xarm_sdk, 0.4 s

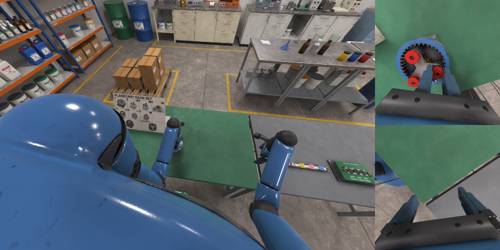R 561 -170 210, 6 6 -100, 100 -2 6, 94. L 407 327 109, -1 0 -100, -20 -98 0, 26. Base. Camera 92 39 907, 50 31 -81, 53 -85 0
right.set_servo_cartesian([560.9, -170.0, 209.7, 176.6, -3.4, 88.8])
right.set_gripper_position(850)
left.set_servo_cartesian([407.0, 327.4, 109.1, 179.9, 0.3, -11.5])
left.set_gripper_position(236)
base.move(0.0, 0.0, 0.0)

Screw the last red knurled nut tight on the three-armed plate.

left.set_servo_cartesian([407.2, 327.4, 108.8, 180.0, 0.2, -23.0])
left.set_gripper_position(191)
base.move(0.1, 0.0, 0.0)
